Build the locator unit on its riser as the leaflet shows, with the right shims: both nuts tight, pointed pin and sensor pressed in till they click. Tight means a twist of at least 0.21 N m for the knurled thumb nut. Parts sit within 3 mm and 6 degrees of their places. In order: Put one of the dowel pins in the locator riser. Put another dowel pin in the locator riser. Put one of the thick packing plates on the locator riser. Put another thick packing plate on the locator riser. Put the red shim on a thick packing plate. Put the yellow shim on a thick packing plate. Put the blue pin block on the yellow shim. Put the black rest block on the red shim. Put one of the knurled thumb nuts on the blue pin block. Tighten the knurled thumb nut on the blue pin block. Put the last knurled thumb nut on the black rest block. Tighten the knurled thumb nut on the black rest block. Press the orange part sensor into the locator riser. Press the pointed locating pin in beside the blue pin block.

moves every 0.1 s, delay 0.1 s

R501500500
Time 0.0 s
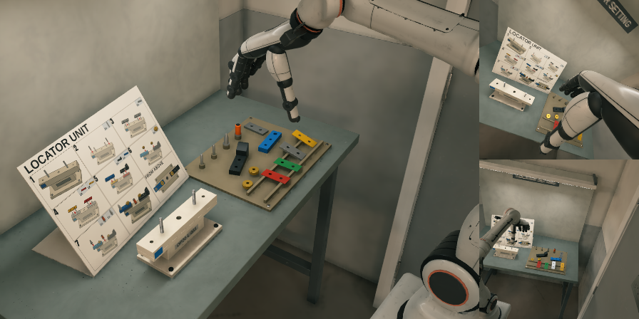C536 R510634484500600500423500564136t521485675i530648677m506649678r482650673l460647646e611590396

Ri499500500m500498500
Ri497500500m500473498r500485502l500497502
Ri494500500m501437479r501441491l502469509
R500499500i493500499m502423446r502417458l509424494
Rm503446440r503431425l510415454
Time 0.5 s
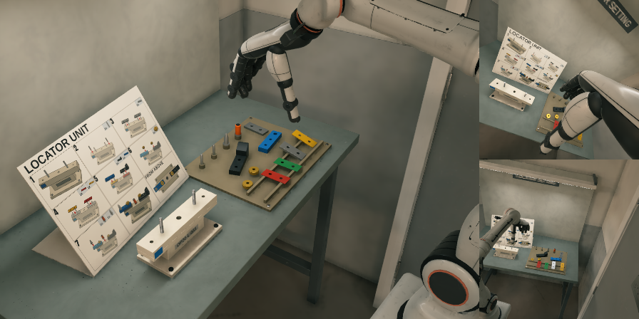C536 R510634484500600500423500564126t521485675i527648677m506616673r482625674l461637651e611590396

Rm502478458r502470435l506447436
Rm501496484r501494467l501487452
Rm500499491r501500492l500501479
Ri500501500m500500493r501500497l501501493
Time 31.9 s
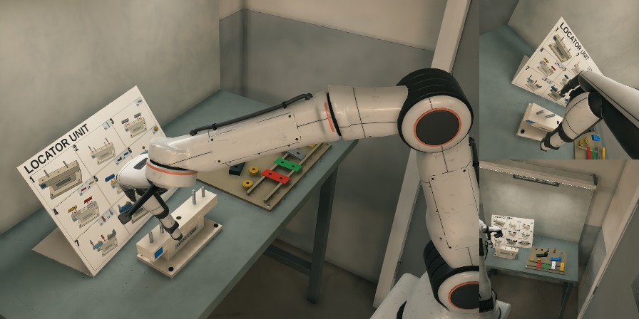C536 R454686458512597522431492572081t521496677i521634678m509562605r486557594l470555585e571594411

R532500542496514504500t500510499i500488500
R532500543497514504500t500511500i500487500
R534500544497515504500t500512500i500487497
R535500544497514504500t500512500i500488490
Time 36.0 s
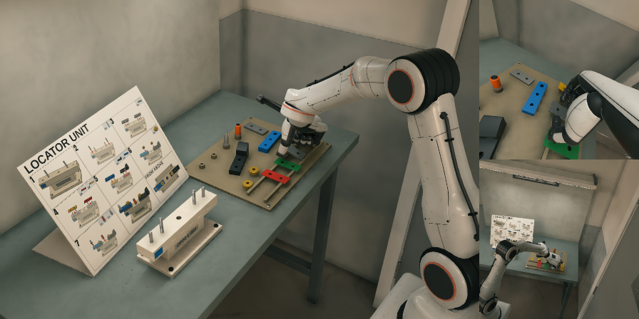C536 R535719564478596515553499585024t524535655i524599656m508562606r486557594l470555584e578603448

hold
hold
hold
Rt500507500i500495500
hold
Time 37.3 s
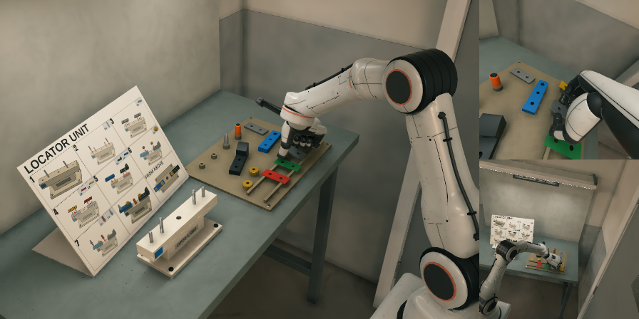C536 R535721564478596515553499585013t524542654i525590656m509562603r486557592l470556583e577603448

Rt503518494i503483493m500500495r500500496l501501496
Rm501500496r500500496
R500497500m501500496r500501496l500501497
R500496500t502517493m500500496r500501496l500501497
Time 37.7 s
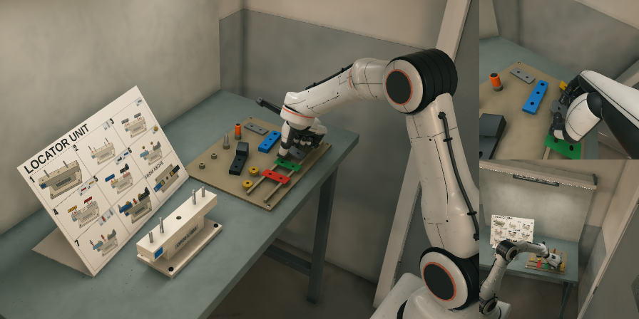C536 R535720564478596515553499585011t524543654i525589656m509561596r486557586l470557578e577603448

R500493499m500500496r500501496l500501497
R500490499m500500496r500501496l500501497
R501489499
R501489499m500502498r499501497l500501498
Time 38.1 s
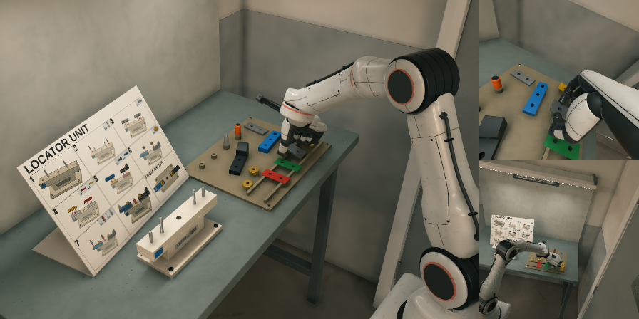C536 R535717564478596515553499585011t524543655i525589656m509561591r486558582l469559574e578602447

R501488499
R500487500m500502498r499502498
R500490500
hold
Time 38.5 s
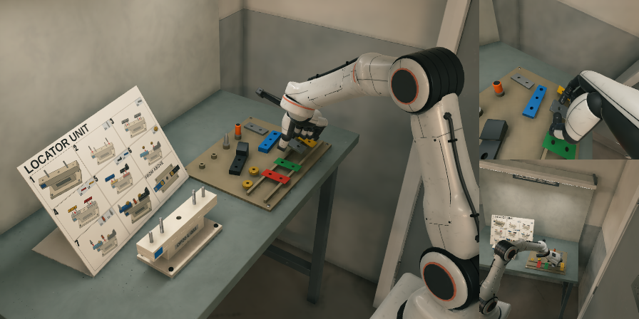C536 R535713564478596515553499585013t524543655i525589656m509564589r485560580l469559572e579601445

R501498499
hold
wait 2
R507494501497501495500
R512491502494501490500
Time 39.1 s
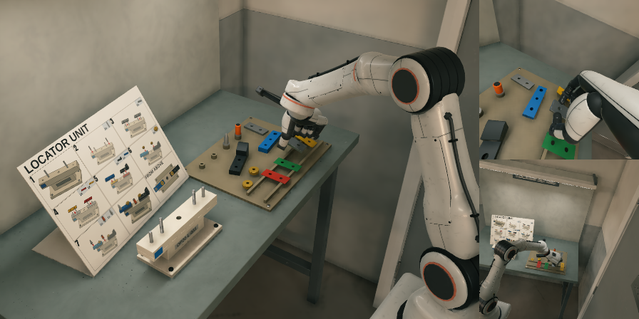C536 R535713564479597515553499585013t524543655i525589656m509564589r485560579l469559572e579601445

R514495502492501489500
R513503502491502489500
R509510502493502490500
R505513501495501492500
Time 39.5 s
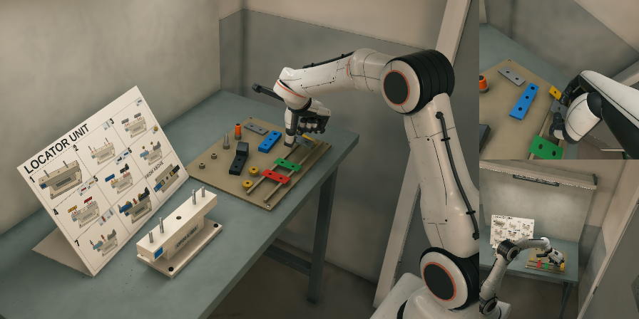C536 R542713565495600503555500584013t524543655i525589656m509564589r485560579l469559572e577604450

R502509499
hold
hold
hold
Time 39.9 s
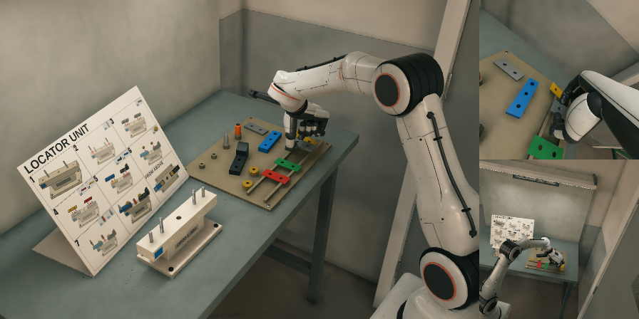C536 R543716565500600500555500583013t524543655i525589656m509564589r485560579l469559572e574607453

R500503499
R500507499
R500508500
R500507500
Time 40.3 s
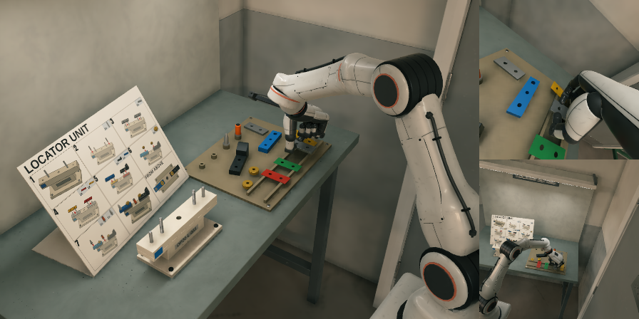C536 R542718565500600500555500583013t524543655i525589656m509564589r485560579l469559572e574607454

R500505500
R500503499
R500501499
hold
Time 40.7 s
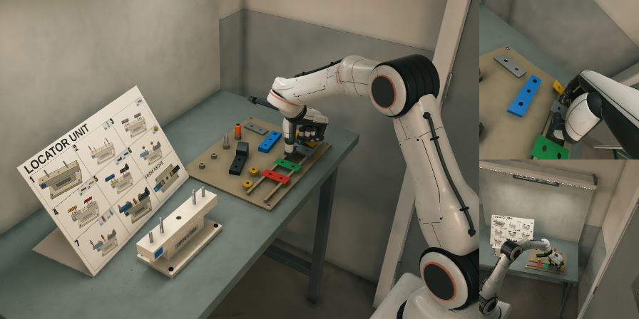C536 R542721565500600500555500583013t524543655i525589656m509564589r485560579l469559572e573609455

hold
hold
Rt501509496i502492497
R501498500t499500500i500499500
Rt500499500i500501500
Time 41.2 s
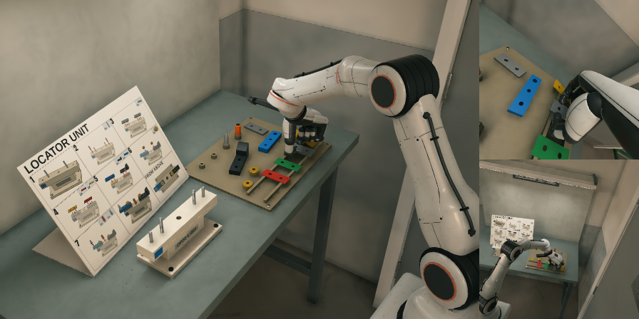C536 R542721565500600500555500583013t524542655i525589656m509564589r485560579l469559572e573609455

Rt500499500i499501500
Rt500498499i500502499
Rt500497499i500502499
Rt499491502i499509500m500499506r500500504l501498503
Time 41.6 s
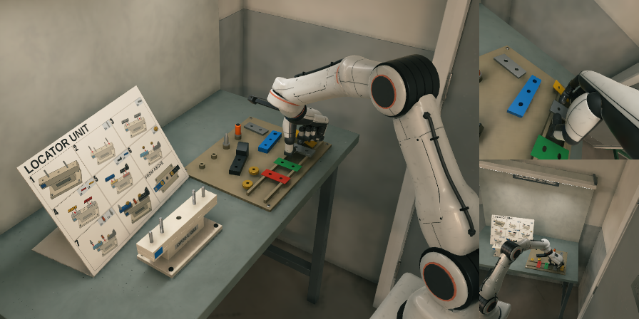C536 R542721565500600500555500583017t524540654i525591656m509564589r485560579l469559572e573609455

Rt499492501i498510500m500499508r500498505l501497505
Rt499495500i499507500m500499508r500498510l501497508
Rm499500508
Rm499499508l500500504
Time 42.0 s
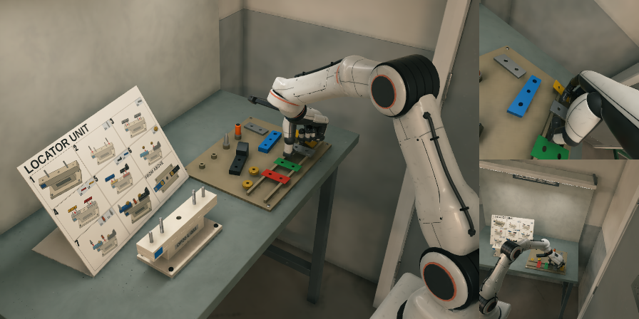C536 R542721565500600500555500583029t523532655i523601656m509563597r486558586l469556578e573609455

Rr500500503l501500502
Rm500500503r500500503l501500503
hold
R500496499m500500501r500499502
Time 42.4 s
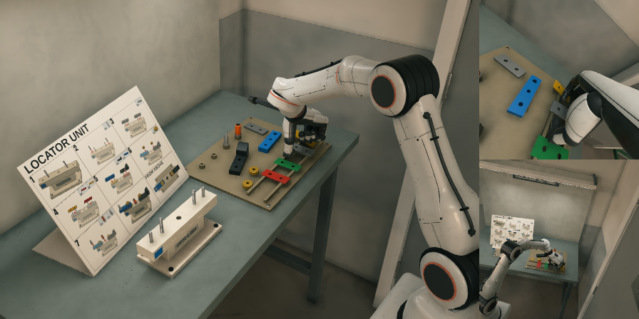C536 R542721565500600500555500583029t523532655i523601656m508562605r486558592l470556583e573609455

R500491499l500500501
R500482499
R501473499
R501474499
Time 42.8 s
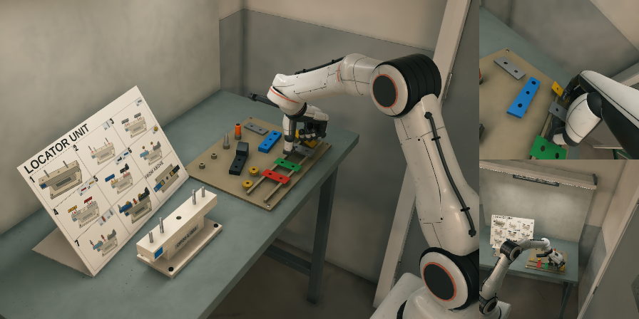C536 R542717565500600501555500583029t523532655i523601656m508562605r486557594l469556585e574607454

R501486499
hold
hold
hold
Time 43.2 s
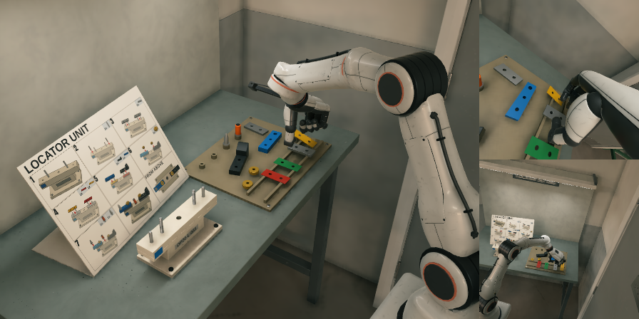C536 R542710565500600501555500583029t523532655i523601656m508562605r486557594l469556585e575606452

Rt500499501i500502503m500500501
Rt501493511i500512514m500501516
Rt501477521i504529522m498513545
Rt503462519i504539516m499553565
Rt501464508i507531505m501582551
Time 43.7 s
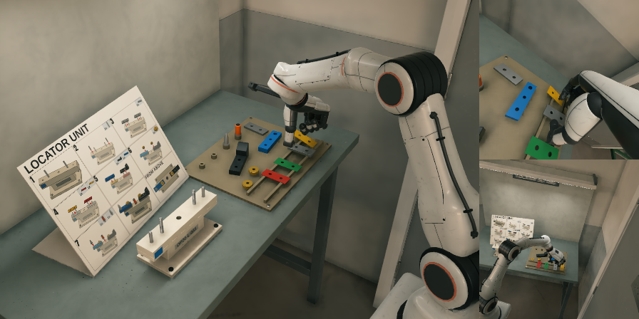C536 R542711565500600500555500583046t524522667i524617672m508563627r486557594l469556585e575606452

Rt497479500i508515499m503570523
Rt496492499i506505499m502532502
Rt497496499m500511500
hold
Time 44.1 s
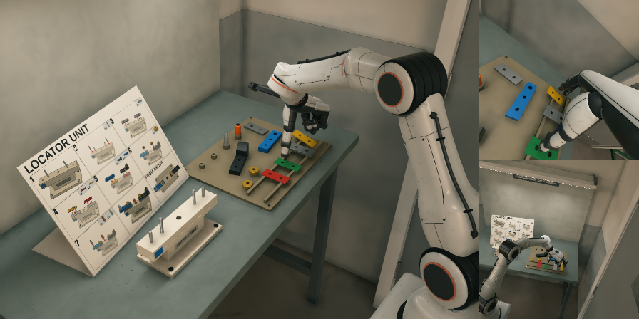C536 R542711565500600500555500583136t522487676i533648677m509645678r486557594l469556585e575606452

hold
hold
R501498499500493500500t500509502i500491501m500494500
R501497499500485500500t500515502i500486501m500488500
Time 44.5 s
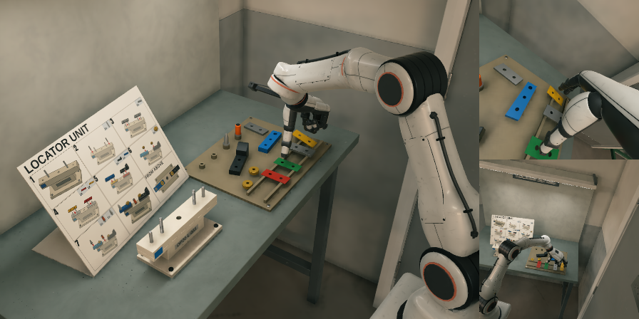C536 R542711565500600500554500584136t521484675i534648677m509649678r486557594l469556585e575605451

R501495499500482500500t500514501i500487500m500489499
R501495499500482500500i500489500m500489500
R501496499501482500500i500488500m500488500
R502496499501482501500t500498498i500494500m500487500
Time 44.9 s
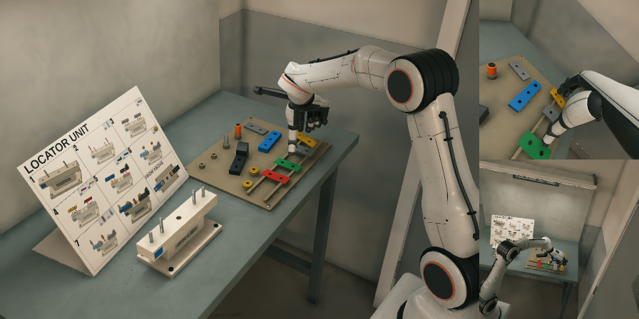C536 R542710565501600500533500594113t521500679i533632678m509636678r486557594l469556585e579603449

R502496498500483501500t500486498i500495500m500495500
R502496498500483501500t500493500i500499500
R502496498500482501500t500513501i500494500m500497500r500500498l501500499
R502496498500482501500t500502500i500499500m500497500r501500500l501500500
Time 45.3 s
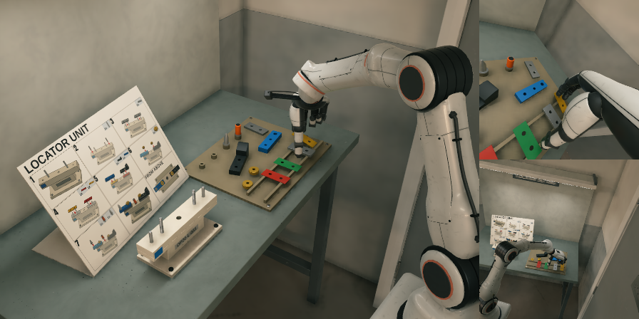C536 R543709565500600500507500600113t521491677i533624678m509626678r486557594l469556585e583600446

R503497498501483501500t500502499r500500501
R503497498501483501500t500502499r500500501
R503497498500482501500t500509499
R503497498500483501500t500511500
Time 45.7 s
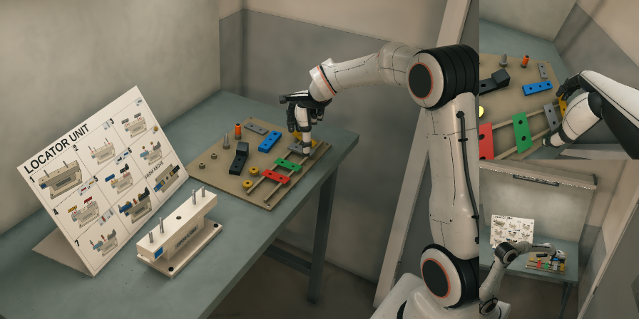C536 R544708565500600501480499598102t521499677i533623678m509623678r486557594l470556585e586599445

R503498498500483501500t500510501i500494500m500494500r500500498l500500499
R503499497500483501500t500501500i500501500m501500500r500501500l500499500
R502500498500483501500t500500499i500502500r500500501l500500501
R502501498500483501500t500499499r500500501l500500501
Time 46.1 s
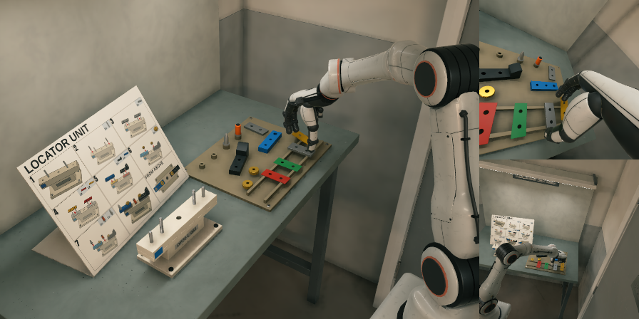C536 R545707564501600501455499589088t522511677i533620678m509620678r486557593l470555584e589599446

R502501498500483502500
R502501499499482502500
R501502499499482501500
R501502499500482501500
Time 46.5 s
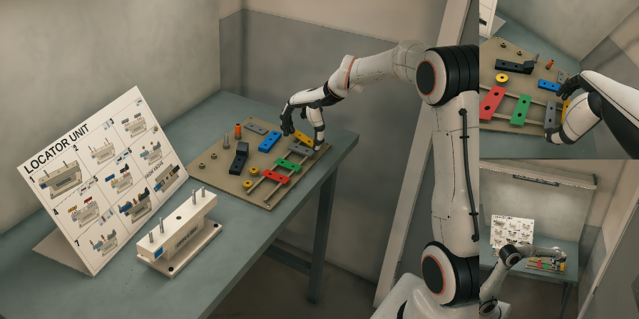C536 R545708564500600501431499572092t522510676i533623678m509623678r486557594l470555585e591602451

R500504498500484501500
R501505499500487501500
R500505499499492501500
hold
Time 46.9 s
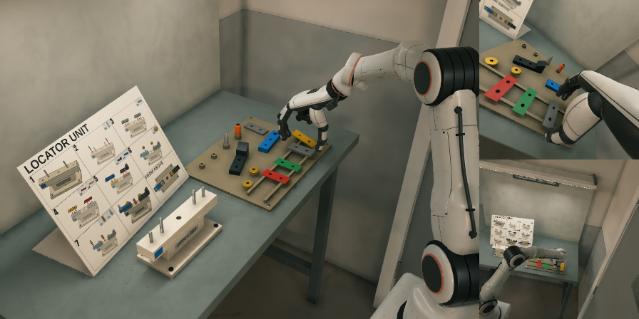C536 R545710564499600502417498556092t522510676i533623678m509623678r486557594l470555585e592604455

hold
hold
hold
R501503499
R502507498500501500500
